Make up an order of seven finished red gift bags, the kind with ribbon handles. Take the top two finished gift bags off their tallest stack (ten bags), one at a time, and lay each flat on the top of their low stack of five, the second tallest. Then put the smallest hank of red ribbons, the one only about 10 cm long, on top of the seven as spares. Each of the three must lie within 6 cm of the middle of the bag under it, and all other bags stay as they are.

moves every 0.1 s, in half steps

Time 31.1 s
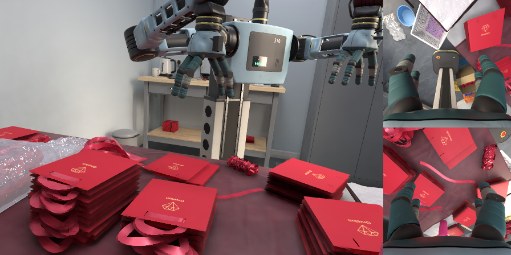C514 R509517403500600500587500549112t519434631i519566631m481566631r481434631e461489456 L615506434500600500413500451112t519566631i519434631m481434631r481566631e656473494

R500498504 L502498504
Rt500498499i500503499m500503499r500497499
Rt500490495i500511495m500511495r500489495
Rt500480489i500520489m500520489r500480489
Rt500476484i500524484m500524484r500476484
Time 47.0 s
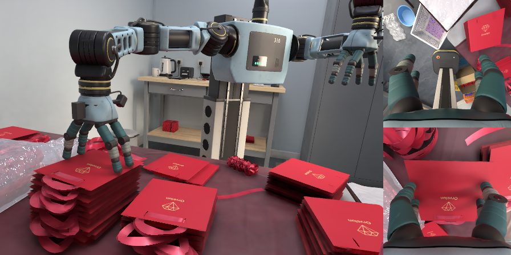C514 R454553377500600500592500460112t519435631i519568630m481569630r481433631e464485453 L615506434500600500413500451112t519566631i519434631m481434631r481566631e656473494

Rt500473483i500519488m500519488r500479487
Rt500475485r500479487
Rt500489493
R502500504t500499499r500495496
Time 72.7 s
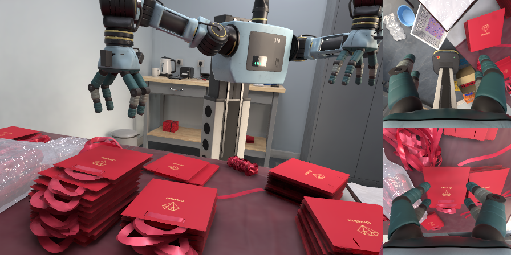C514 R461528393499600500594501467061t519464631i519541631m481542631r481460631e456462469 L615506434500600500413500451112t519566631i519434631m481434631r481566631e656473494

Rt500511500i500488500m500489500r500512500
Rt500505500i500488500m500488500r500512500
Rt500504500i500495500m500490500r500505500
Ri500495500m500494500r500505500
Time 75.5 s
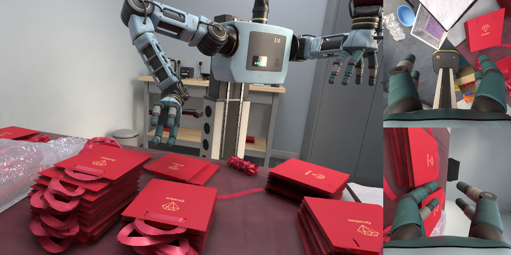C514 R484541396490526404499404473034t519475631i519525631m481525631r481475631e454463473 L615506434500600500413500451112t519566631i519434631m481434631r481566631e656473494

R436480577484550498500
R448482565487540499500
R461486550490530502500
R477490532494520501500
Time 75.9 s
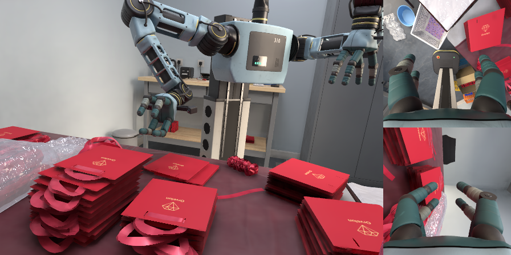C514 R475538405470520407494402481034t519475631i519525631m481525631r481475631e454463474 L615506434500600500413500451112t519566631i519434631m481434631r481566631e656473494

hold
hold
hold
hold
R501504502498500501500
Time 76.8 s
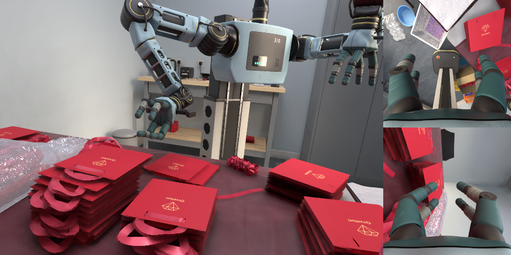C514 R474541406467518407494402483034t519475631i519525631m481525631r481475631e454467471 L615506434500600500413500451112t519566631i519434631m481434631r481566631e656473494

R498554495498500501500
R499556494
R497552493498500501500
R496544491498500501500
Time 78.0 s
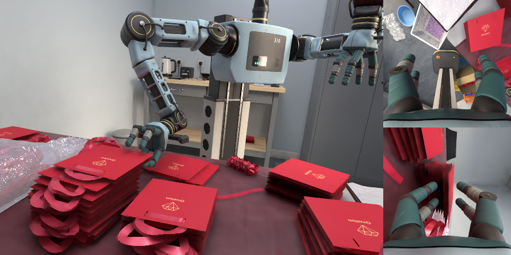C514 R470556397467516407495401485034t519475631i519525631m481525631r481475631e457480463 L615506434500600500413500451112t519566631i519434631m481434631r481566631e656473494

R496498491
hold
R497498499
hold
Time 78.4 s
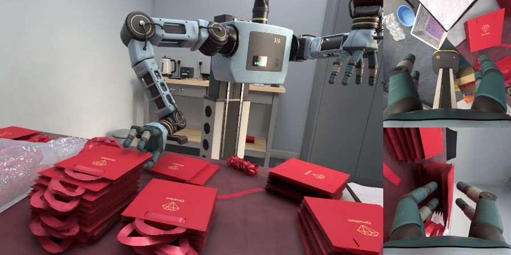C514 R470557396467516407495401485034t519475631i519525631m481525631r481475631e457480463 L615506434500600500413500451112t519566631i519434631m481434631r481566631e656473494

hold
hold
Rt500505500i500495500m500495500r500505500
hold
Rt500505500i500495500m500495500r500505500
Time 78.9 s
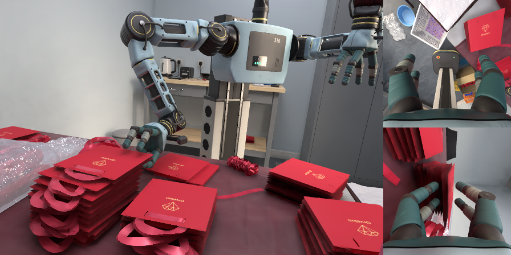C514 R469557395467516407495401485027t519479631i519522631m481522631r481478631e457480463 L615506434500600500413500451112t519566631i519434631m481434631r481566631e656473494

Rt500505500i500495500m500495500r500505500
Rt500505500i500495500m500495500r500505500
Rt500505500i500495500m500495500r500505500
Rt500505500i500495500m500495500r500505500
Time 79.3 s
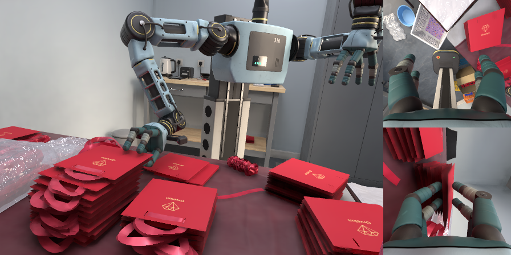C514 R469557395467516407495401485016t519484631i519516631m481517631r481483631e457480463 L615506434500600500413500451112t519566631i519434631m481434631r481566631e656473494

Rt500505500i500495500m500495500r500505500
Rt500505500i500495500m500495500r500505500
Rt500505500i500495500m500495500r500505500
Rt500501500i500499500m500499500r500505500
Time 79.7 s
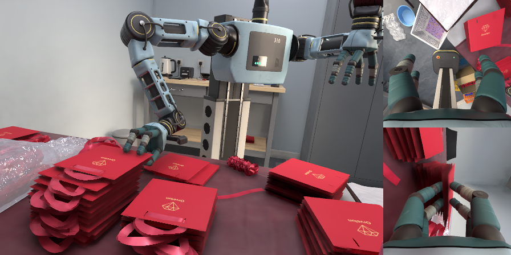C514 R469557395467516407495401485007t519489632i519512632m481512632r481488631e457480463 L615506434500600500413500451112t519566631i519434631m481434631r481566631e656473494

Rt500504498i500495498m500495498r500504498
Rt500509496i500486494m500487494r500512495
Rt500514493i500478489m500479489r500519490
Rt500515493i500477488m500477488r500520489
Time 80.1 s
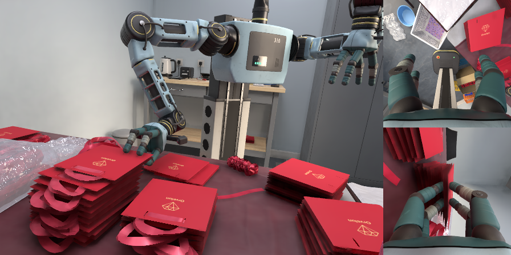C514 R469557395467516407495401485003t519491631i519510631m481510631r481491631e457480463 L615506434500600500413500451112t519566631i519434631m481434631r481566631e656473494

Rm500479489
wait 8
R501496502
R502494504498500501500
R502492504
R502488504
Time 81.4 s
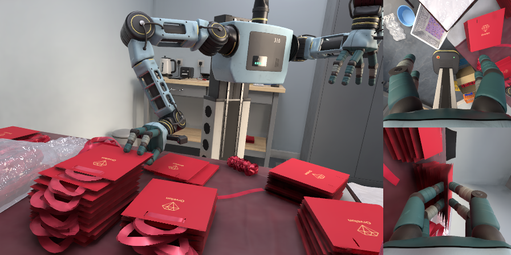C514 R469556396467516407495401485001t519492630i519509631m481509630r481492630e457479463 L615506434500600500413500451112t519566631i519434631m481434631r481566631e656473494

R501484502496500502500
R501482502
R502480504496500502500
R503480503496500502500
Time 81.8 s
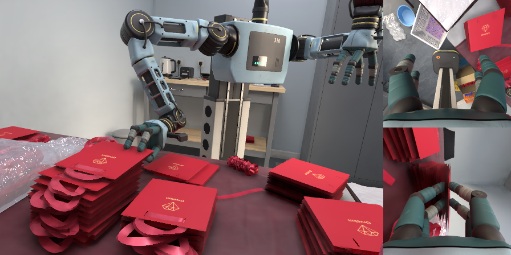C514 R469554396467514407496401487001t519492630i519509631m481509630r481492630e456478463 L615506434500600500413500451112t519566631i519434631m481434631r481566631e656473494

R503478503496500502500
R503478501495500502500
R502480504
R502484504
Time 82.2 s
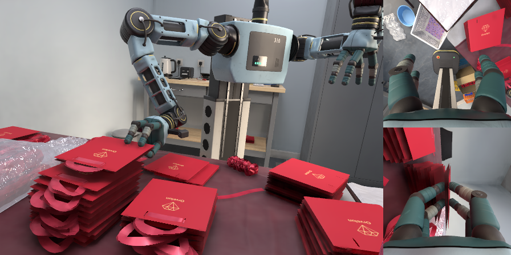C514 R470551396467512406497401489001t519492630i519509631m481509630r481492630e456477464 L615506434500600500413500451112t519566631i519434631m481434631r481566631e656473494

R502488504
R502492504498500501500
hold
hold
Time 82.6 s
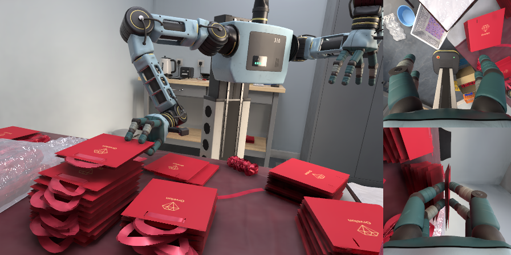C514 R470549396467511406497401490001t519492630i519509631m481509630r481492630e456476465 L615506434500600500413500451112t519566631i519434631m481434631r481566631e656473494

R501498502
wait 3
R504498500
R509498500
R514498498
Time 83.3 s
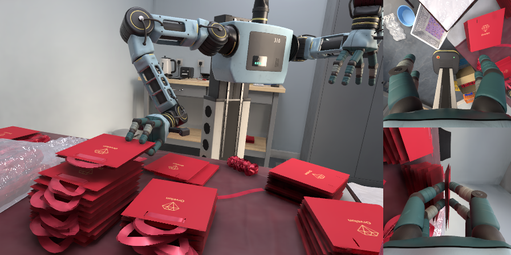C514 R470549396467511406497401490001t519492630i519509631m481509630r481492630e456476464 L615506434500600500413500451112t519566631i519434631m481434631r481566631e656473494

R520496496
R525496493499498498500
R529496492
R534498492500496500500
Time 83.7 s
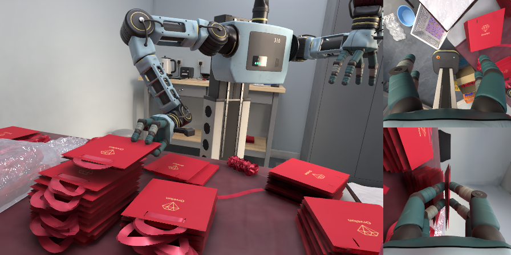C514 R475549394467511406496401490001t519492630i519509631m481509630r481492630e456478463 L615506434500600500413500451112t519566631i519434631m481434631r481566631e656473494

R539498489
R543500488500496500500
R547498488
R549498487498496501500
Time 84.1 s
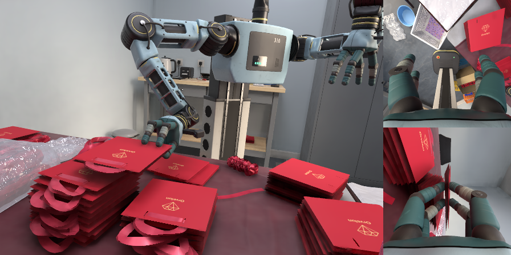C514 R482549392469511406497401490001t519492630i519509631m481509630r481492630e457481461 L615506434500600500413500451112t519566631i519434631m481434631r481566631e656473494

R553496487498494501500
R556498488
R558500487500494500500
R561502488500492500500
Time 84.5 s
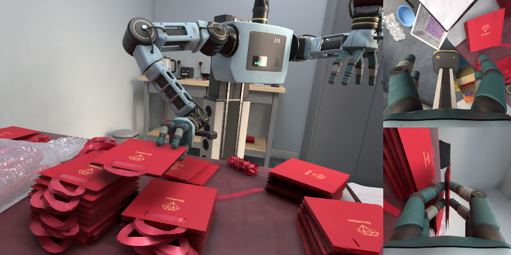C514 R491549389472510405497401490001t519492630i519509631m481509630r481492630e459485459 L615506434500600500413500451112t519566631i519434631m481434631r481566631e656473494

R563502490500492500500
R563504490500492500500
R560506491500492500500
R555508491
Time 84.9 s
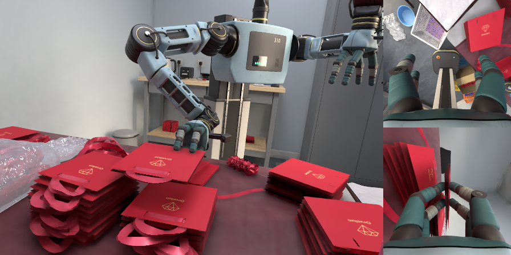C514 R500550387475511404498401490001t519492630i519509631m481509630r481492630e462490456 L615506434500600500413500451112t519566631i519434631m481434631r481566631e656473494

R551516491502496499500
R546522491504496498500
R538530492t500512494i500478487r500517491
R528534494505498498500
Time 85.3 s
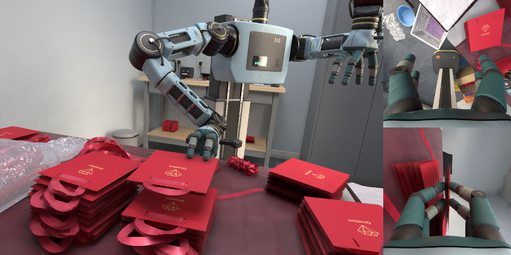C514 R508554385477512403497401488001t519492630i519509631m481509630r481492630e466495453 L615506434500600500413500451112t519566631i519434631m481434631r481566631e656473494

R516536497506498499500
R506536499506500499500
R503534501506500499500
R501530502
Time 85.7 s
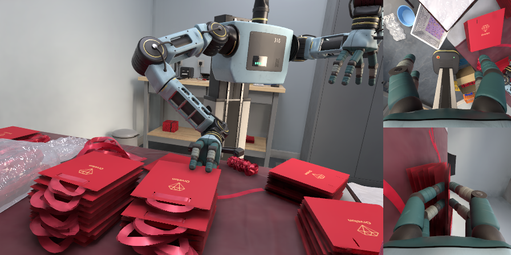C514 R509561385478516404497401485001t519492630i519509630m481509630r481492630e468498451 L615506434500600500413500451112t519566631i519434631m481434631r481566631e656473494

R501526502504500498500
R498522501
R499516503502500499500
R499510503
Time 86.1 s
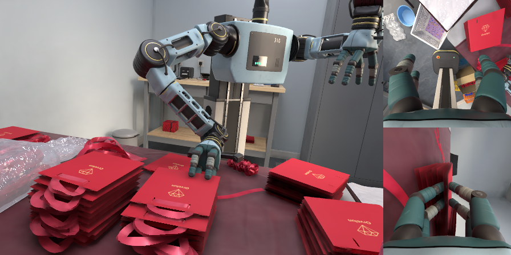C514 R509564385478517404496401484001t519492630i519509630m481509630r481492630e469500451 L615506434500600500413500451112t519566631i519434631m481434631r481566631e656473494

hold
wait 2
Rt500509496i500484492m500485493r500513494
Rt500503499i500494498m500495498r500505498
Rt500499500i500501500m500501500r500499500
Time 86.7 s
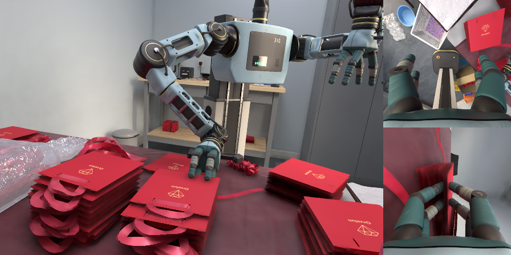C514 R509565385478517404496401483002t519491630i519509630m481510630r481491630e469501451 L615506434500600500413500451112t519566631i519434631m481434631r481566631e656473494

R501498502t500497500i500503500m500503500r500497500
Rt500496500i500505500m500505500r500496500
Rt500490500i500509500m500509500r500491500
Rt500491500i500509500m500509500r500491500
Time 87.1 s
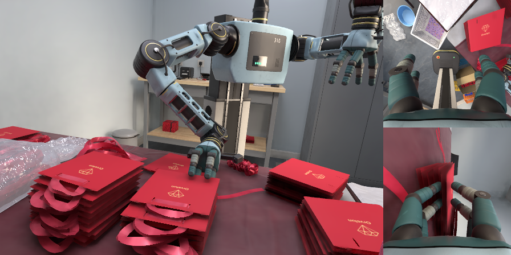C514 R509565385478517404496401483013t519486631i519515631m481515631r481486631e469501451 L615506434500600500413500451112t519566631i519434631m481434631r481566631e656473494

Rt500494500i500505500m500505500r500494500
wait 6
R500498504
R500498511
R501498517
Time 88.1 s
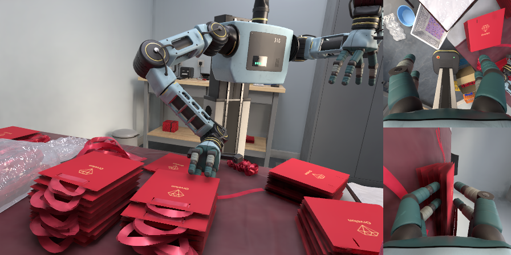C514 R509565385478517404496401483024t519480631i519520631m481520631r481480631e469501451 L615506434500600500413500451112t519566631i519434631m481434631r481566631e656473494

R504498524
R505496531
R502494534
R496492535
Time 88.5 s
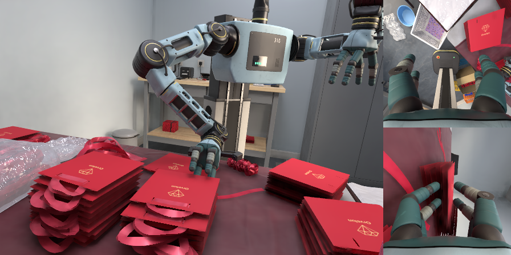C514 R509565388478517404496402483024t519480631i519520631m481520631r481480631e469501452 L615506434500600500413500451112t519566631i519434631m481434631r481566631e656473494

R488488532
R479484527
R476480519
R476480515
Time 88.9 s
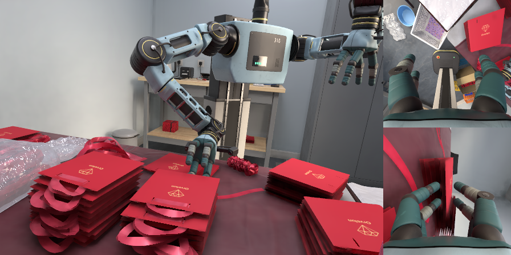C514 R507562393478517404496402483024t519480631i519520631m481520631r481480631e466498453 L615506434500600500413500451112t519566631i519434631m481434631r481566631e656473494

R479484507
R485488500
hold
hold
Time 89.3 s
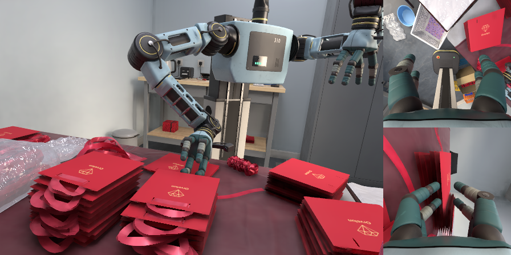C514 R504561394478517404496402483024t519480631i519520631m481520631r481480631e464495454 L615506434500600500413500451112t519566631i519434631m481434631r481566631e656473494

hold
R499498503
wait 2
R500498500
R499498498
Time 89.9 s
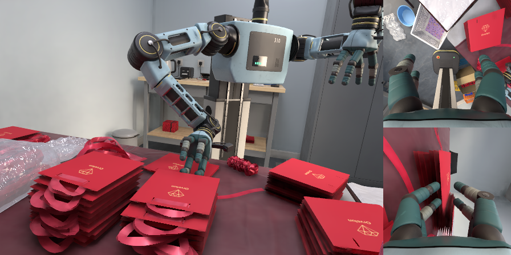C514 R503560393478517404496401483024t519480631i519520631m481520631r481480631e464495454 L615506434500600500413500451112t519566631i519434631m481434631r481566631e656473494

R498496495
R498496490
R496496486
R497498484
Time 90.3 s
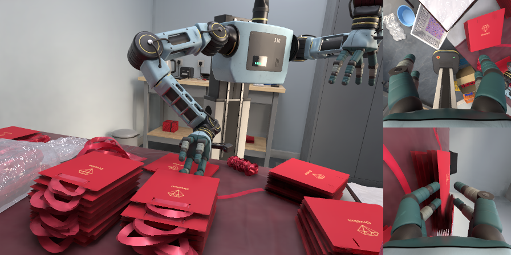C514 R503560391478517404496401483024t519480631i519520631m481520631r481480631e464495454 L615506434500600500413500451112t519566631i519434631m481434631r481566631e656473494

R496498480
R496498480
R495498478
R496496480
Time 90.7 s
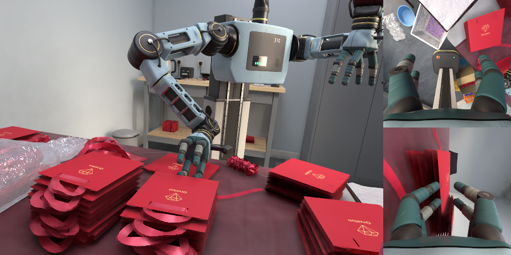C514 R502560388478517404496401483024t519480631i519520631m481520631r481480631e464495454 L615506434500600500413500451112t519566631i519434631m481434631r481566631e656473494

R496496482
R498496486
R498496490
R499496494
